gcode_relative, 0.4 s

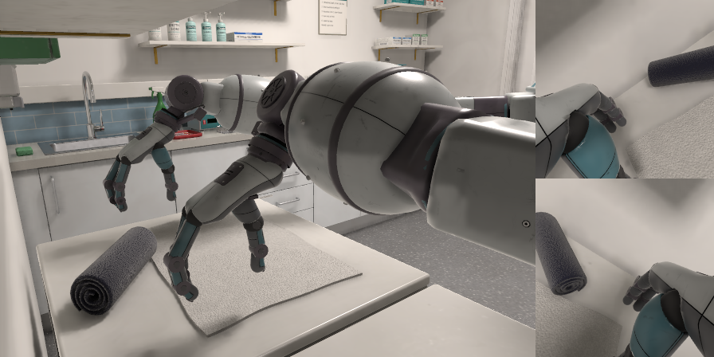R 1038 12 938, -1 0 -100, 73 68 0, 90, tips 21 2 154, 30 113 155, 6 113 154. L 764 303 929, -1 0 -100, -74 -68 1, 90, tips 22 -3 154, 30 -113 155, 6 -113 154. Camera 591 792 1200, 20 -95 -26, -98 -20 -3

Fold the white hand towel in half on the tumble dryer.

T1 G91 G1 X-2.0 Y2.0 Z-7.3 A0.2 B-0.1 C0.2 S90.9
T2 G91 G1 X3.9 Y-2.0 Z-6.9 A0.0 B0.0 C0.3 S90.5
